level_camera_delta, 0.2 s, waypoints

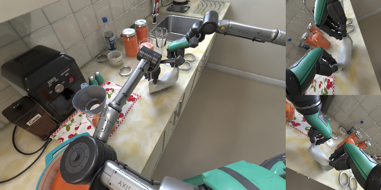R 118 412 534, 1 100 -1, -86 1 51, 0, tips 15 37 125, 22 52 126, 4 51 125, -13 47 122, -28 49 109. L 25 456 480, -1 100 -1, -9 -1 -100, 2, tips 15 -36 125, 21 -52 126, 4 -53 126, -13 -48 122, -27 -49 109. Camera 576, -6 76 65, 100 7 0

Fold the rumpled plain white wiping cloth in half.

R501499496500503500500t502520493i498488495m501494497r500500500l500501500 L499496498500502500498t502480493i499510496m500506497r500500500
